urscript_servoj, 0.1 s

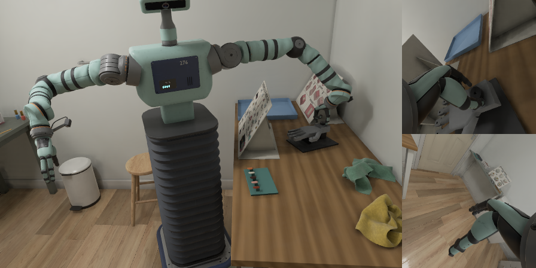R joints -46 70 36 126 84 -59 30, 284 -476 223, 0 0 -100, 100 0 0, 81, tips 13 -10 103, 18 89 104, 3 90 105. L joints 19 96 -79 63 -88 88 -48, 90 696 96, 1 1 -100, 96 28 1, 25, tips 17 -12 105, 13 -61 105, 5 -37 62. Torso joints 328. Base. Camera 1165 -184 676, -88 21 -42, 27 96 -8
servoj([-0.7964, 1.2146, 0.6236, 2.2036, 1.4695, -1.0312, 0.5191]) # right
rq_move(0) # right
set_thumb([0.013, -0.010, 0.103]) # right
set_index([0.018, 0.089, 0.104]) # right
set_middle([0.003, 0.090, 0.105]) # right
servoj([0.3342, 1.6717, -1.3821, 1.1081, -1.5295, 1.5418, -0.8326]) # left
rq_move(177) # left
set_thumb([0.017, -0.012, 0.105]) # left
set_index([0.013, -0.061, 0.105]) # left
set_middle([0.005, -0.037, 0.062]) # left
set_torso([0.328])
set_base([0.000, 0.000, 0.0000])

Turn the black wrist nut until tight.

set_middle([0.003, 0.089, 0.105]) # right
servoj([0.3623, 1.6712, -1.3751, 1.1494, -1.5581, 1.5612, -0.7892]) # left
rq_move(198) # left
set_thumb([0.012, -0.018, 0.105]) # left
set_middle([0.005, -0.037, 0.061]) # left
set_base([0.000, 0.000, 0.0007])
